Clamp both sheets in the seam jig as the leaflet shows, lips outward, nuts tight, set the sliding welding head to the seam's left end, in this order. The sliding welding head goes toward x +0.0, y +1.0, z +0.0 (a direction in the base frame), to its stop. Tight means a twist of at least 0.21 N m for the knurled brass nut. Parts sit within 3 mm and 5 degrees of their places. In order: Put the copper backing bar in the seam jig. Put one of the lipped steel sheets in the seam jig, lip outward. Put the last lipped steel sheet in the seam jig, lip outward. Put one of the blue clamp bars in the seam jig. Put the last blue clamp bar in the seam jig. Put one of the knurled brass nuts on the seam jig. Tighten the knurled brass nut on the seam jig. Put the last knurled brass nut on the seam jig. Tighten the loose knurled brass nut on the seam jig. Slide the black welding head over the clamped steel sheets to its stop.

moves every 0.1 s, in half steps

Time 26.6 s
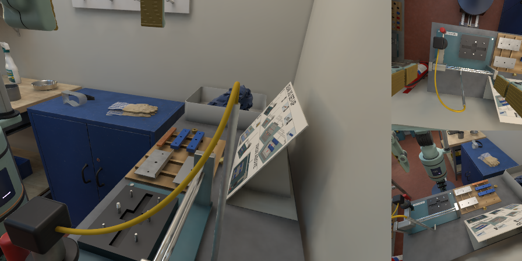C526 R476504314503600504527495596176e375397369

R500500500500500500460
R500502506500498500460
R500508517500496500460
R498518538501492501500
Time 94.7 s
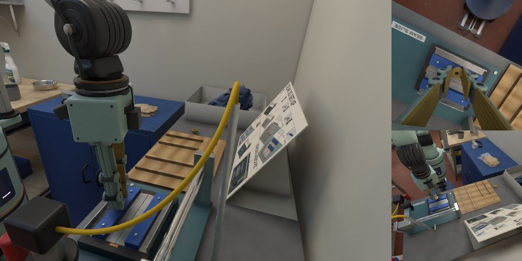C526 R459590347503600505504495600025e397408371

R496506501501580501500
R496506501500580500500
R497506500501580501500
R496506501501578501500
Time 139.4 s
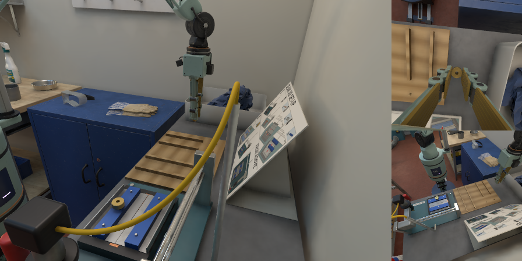C526 R503587472505600504530495595025e419426439

R492452460
R494474466
R499492479
hold
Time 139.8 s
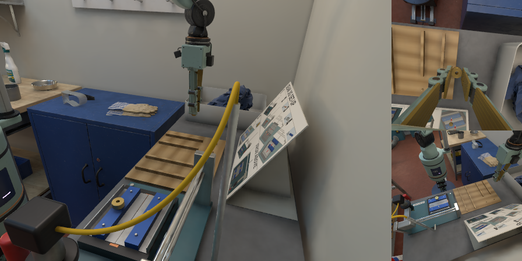C526 R502580465504600505531494595025e416421434

hold
hold
hold
R499500487500498500500
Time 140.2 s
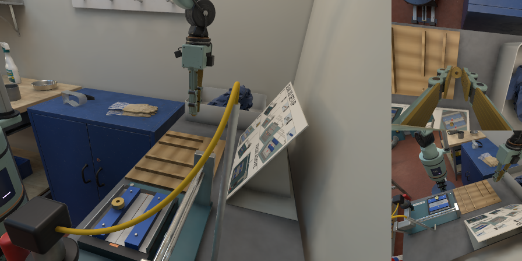C526 R502580465504600504531495595025e416421435

R494500472500494500500
R490500445503482500500
R486500421500466500500
R480502401500450500500
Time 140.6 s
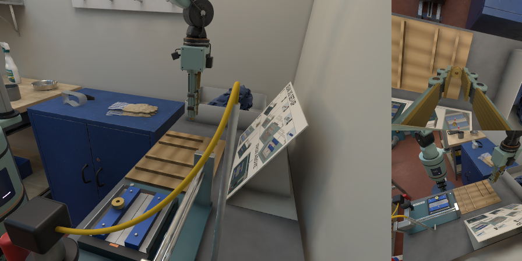C526 R500580453503600505516494598025e414419428

R476502397499440501500
R478500398499436501500
R479500402497434500500
R482496405496434501500
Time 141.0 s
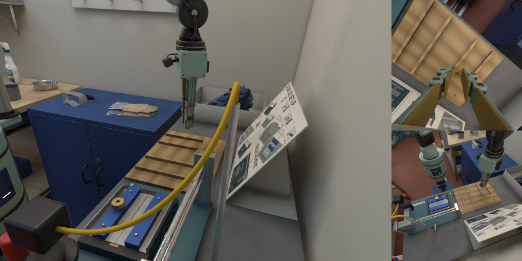C526 R496580431501600507469493595025e411414416

R482494411496434501500
R486498415496434501500
R482500417496434501500
R482500417497434500500
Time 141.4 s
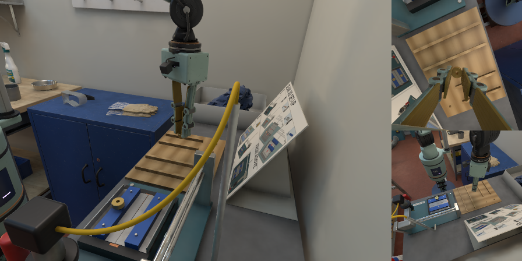C526 R493580411498600507427494568025e409412406

R482498417497434500500
R482500417497434500500
R482502419497434500500
R483502424497434500500
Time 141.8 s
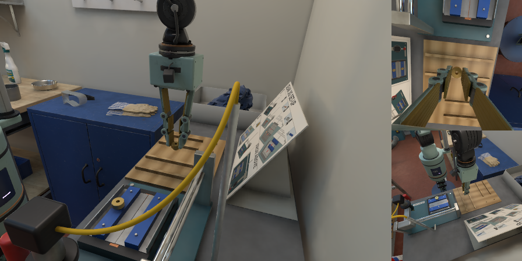C526 R490580393496600505403495524025e406410397

R485500425496434501500
R486500421496434501500
R485498417497434500500
R482498411497434500500
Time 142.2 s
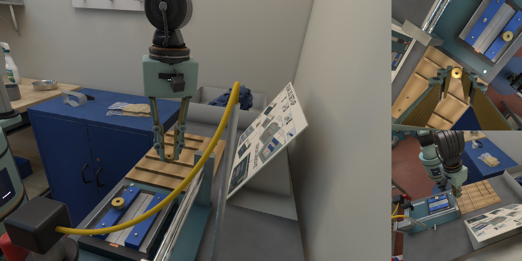C526 R487580377494600502404495474025e405410388

R479498408497436500500
R476502405497438500500
R473506402497438500500
R475510407497440500500
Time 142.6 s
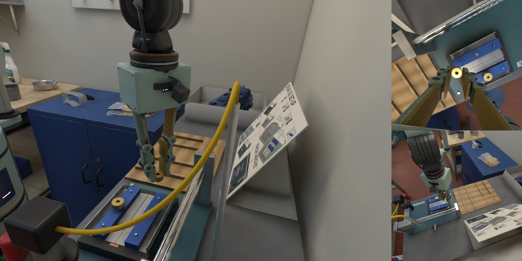C526 R482580357495600500427496432025e402409377

R482520414497448500500
R489526429497462500500
R494530458496480501500
R499524484494492500500
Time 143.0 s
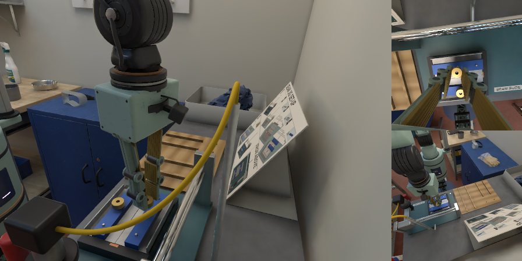C526 R480586342495600499450497414025e404412368

R501512499
hold
hold
hold
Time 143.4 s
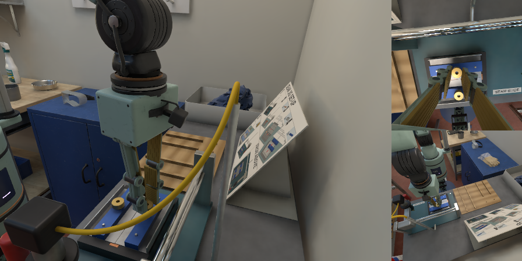C526 R480587342496600496450495413025e405413369

R503502500
R504506501
R504510501
R503512500
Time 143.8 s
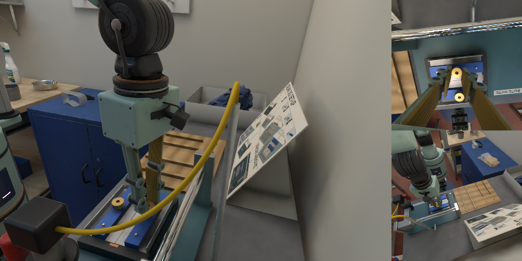C526 R480588342495600497450495413025e406414368

R500510500
R500504500
hold
hold
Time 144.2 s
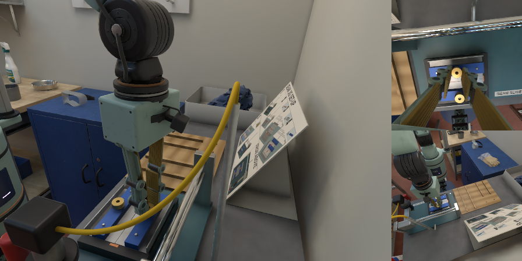C526 R480589342496600497450495413025e407414368

R500502500500536500500
R499502499500570500500
R500502500500580500500
R500502500500582500500
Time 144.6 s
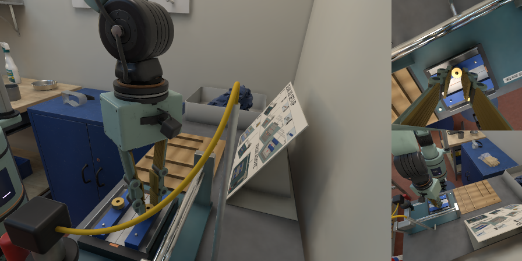C526 R480590342495600499420495441025e407414368

R501502501500582500500
R501502501500582500500
R501502501500582500500
R501502501500582500500
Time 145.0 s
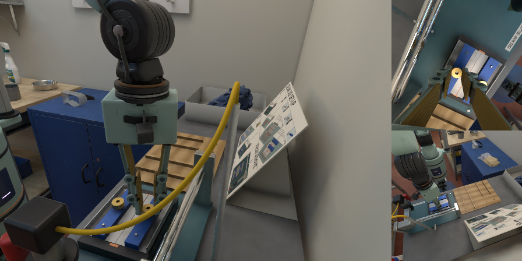C526 R480590341495600502400495499025e407414368

R501502501501582499500
R503504500501580499500
R504504501500582500500
R503502503500582500500
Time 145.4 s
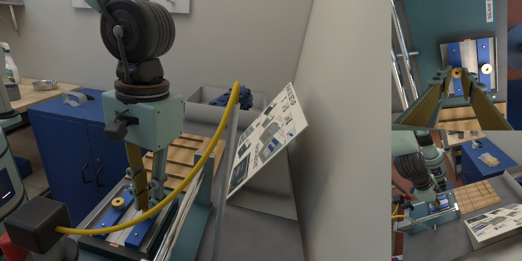C526 R479590340497600504419495558025e407414368

R503502503501580499500
R503502500501582499500
R503502500501582499500
R503504500501580499500
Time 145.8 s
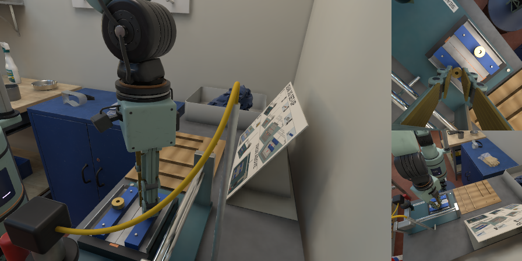C526 R478590341500600505468495594025e407415368

R503502500501580499500
R504502501500582500500
R504502501500582500500
R503502500500582500500
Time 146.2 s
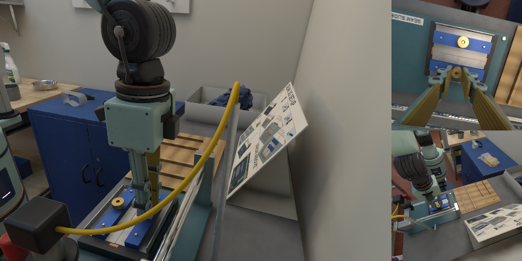C526 R477590341503600504528495596025e407415368

R503502500499582499500
R503502500499582499500
R503502500500582500500
R503502500501582499500
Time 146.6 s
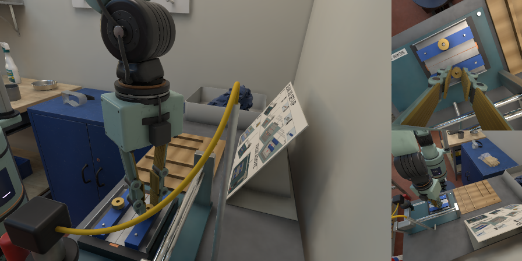C526 R477590343505600501579495561025e407415368

R503502500500582500500
R503502500499582499500
R503502500499580499500
R503502500500580497500
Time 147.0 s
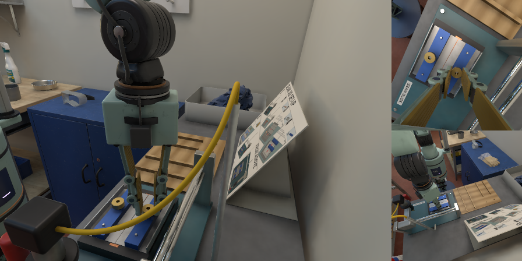C526 R478590343505600498600495503025e407415368

R503502500501582499500
R503502500501582499500
R501502501500582500500
R501502501499582499500
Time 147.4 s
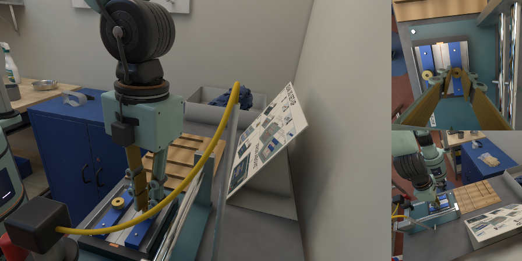C526 R479590344502600495583495444025e407415368

R501502501499582499500
R501502501500582500500
R501502501501580499500
R501502501501580499500
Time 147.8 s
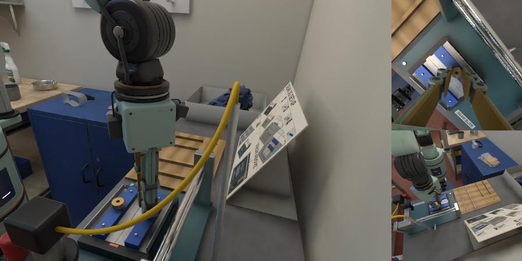C526 R480590343499600494535495406025e407414368

R501502501500582500500
R501502501500576500500
R501502501500548500500
hold
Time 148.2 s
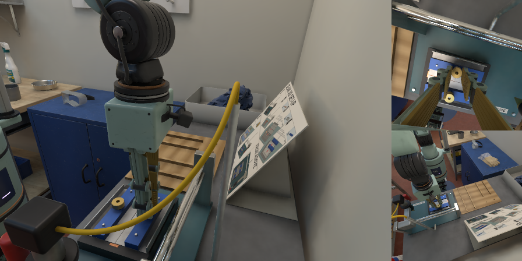C526 R480590343496600495484495401025e407415368

hold
hold
R501502501501500499514
R501502501500500497509
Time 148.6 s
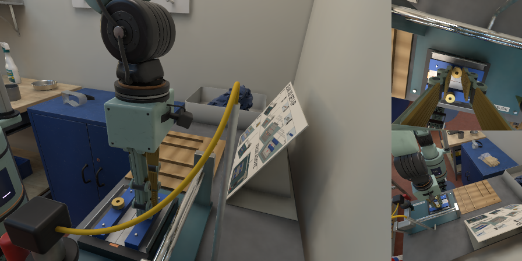C526 R480590343496600496482495402025e407415368

hold
R501502501500498500500
hold
hold
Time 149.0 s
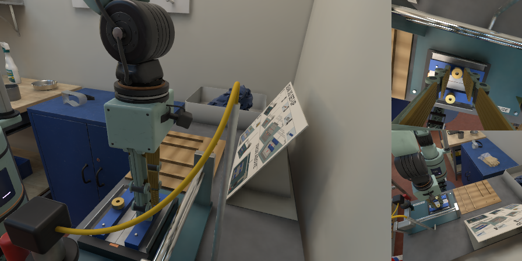C526 R480590343497600495483495402034e407414368

R501500499500482500500
R500498497500450500500
R500498500500426500500
R500496500500420500500
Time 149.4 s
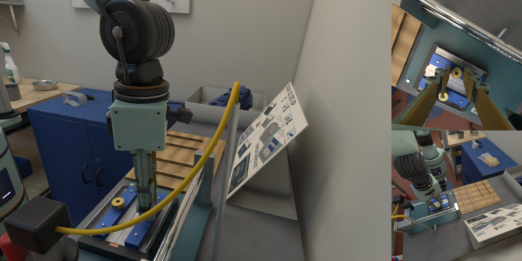C526 R480590343499600495516495401034e407414368

R501498501500420500500
R500498500500420500500
R500498500500420500500
R501498501500420500500
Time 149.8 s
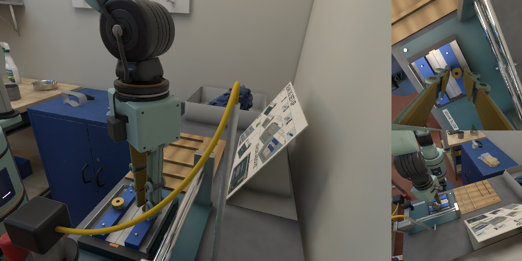C526 R479590344502600495569495428034e407414368

R501500501500420500500
R500502500500420500500
R499502499500420500500
R500500500500420500500
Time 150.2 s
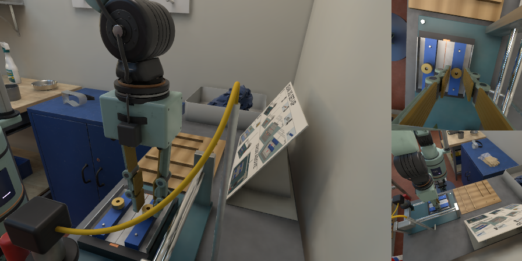C526 R478590344505600497598495481034e407414368

R499500501500422500500
R499500501500422500500
R499502499500420500500
R501500499500420500500
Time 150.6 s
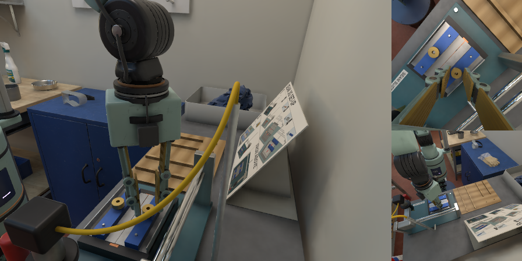C526 R477590343506600500591495541034e407414368

R501500499500420500500
R500500500500420500500
R500502500500420500500
R500500500500420500500
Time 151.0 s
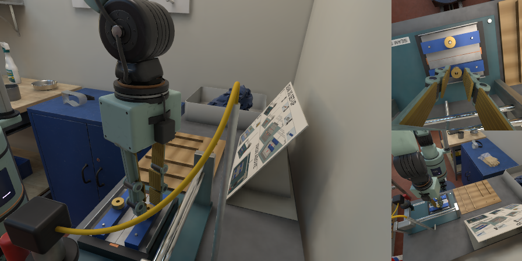C526 R477590342505600504551495586034e407414368

R500498500500422500500
R500498500500422500500
R500500500500420500500
R499502501500420500500
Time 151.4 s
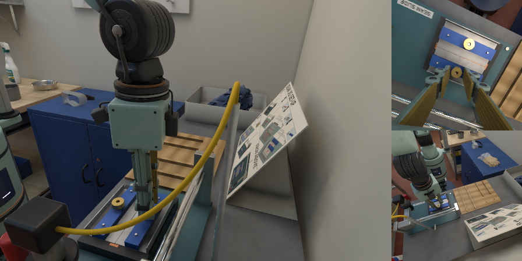C526 R478590341502600506493495600034e407414368

R499500501500420500500
R501500501500420500500
R503500500500420500500
R501500499500420500500
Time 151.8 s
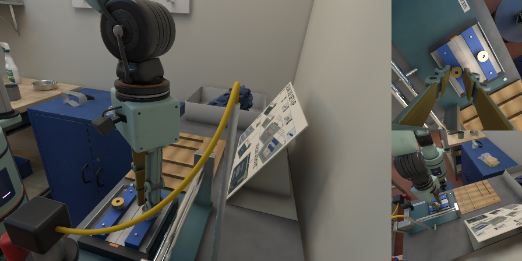C526 R479590341498600506437494577034e407414368

R499500499500420500500
R499500499499422499500
R500502500499422499500
R500500500500420500500
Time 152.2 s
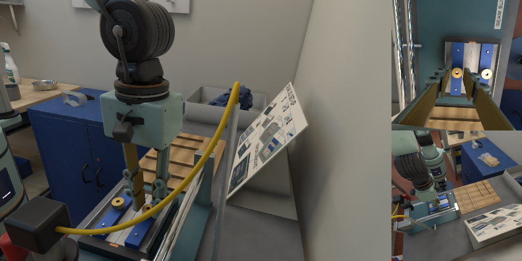C526 R479590341496600503404495528034e407414368

R500500500500420500500
R500498500500420500500
R500498500500420500500
R500500500500420500500
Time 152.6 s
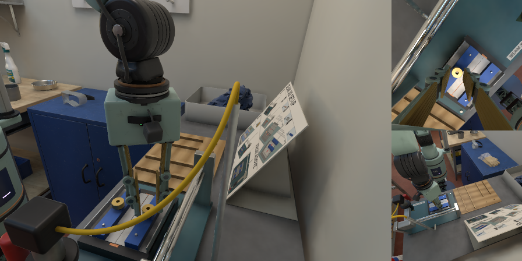C526 R480590341495600500406495467034e407414368

R500500500500438500500
R500500500500472500500
R500500500500494500500
hold
